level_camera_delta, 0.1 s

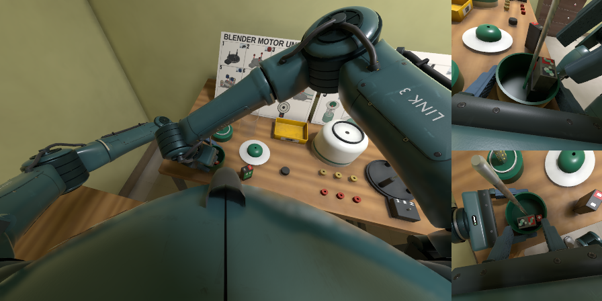R -62 453 299, 19 88 43, 91 0 -41, 50. L -48 523 332, 84 38 -38, -41 0 -91, 91. Base. Head 0 55. Camera 550, 0 82 57, 100 0 0

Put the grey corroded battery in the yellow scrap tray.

R500502500 L500500500500500500490
